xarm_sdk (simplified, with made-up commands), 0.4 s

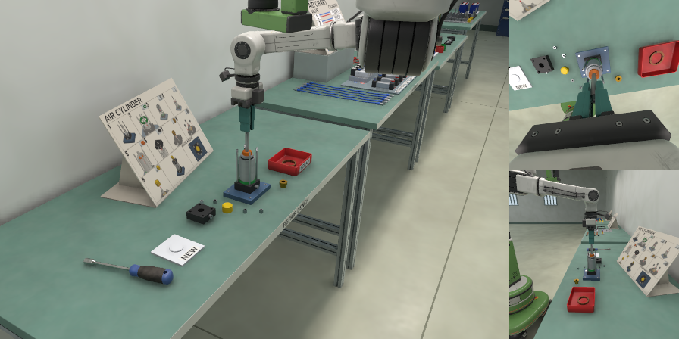R 835 -130 219, 1 0 -100, 28 -96 0, 11. Base. Camera -52 676 684, 65 -61 -45, -68 -73 1
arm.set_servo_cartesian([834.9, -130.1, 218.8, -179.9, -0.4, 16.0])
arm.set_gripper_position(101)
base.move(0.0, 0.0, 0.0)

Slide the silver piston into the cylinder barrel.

arm.set_servo_cartesian([835.1, -130.0, 167.6, -179.9, -0.3, 16.0])
arm.set_gripper_position(0)
base.move(0.1, 0.1, 0.0)
